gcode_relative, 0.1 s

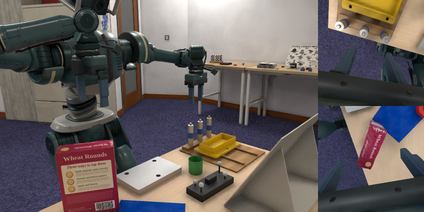R 361 -222 1080, 1 0 -100, 100 -7 1, 110. L 322 337 962, 0 0 -100, 0 -100 0, 55. Base. Camera 992 -625 1249, -66 70 -26, 73 68 -3

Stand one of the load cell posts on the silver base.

T1 G91 G1 X-1.7 Y-3.0 Z-0.9 A0.0 B0.0 C-3.9 S110.0
T2 G91 G1 X0.3 Y-5.7 Z-5.2
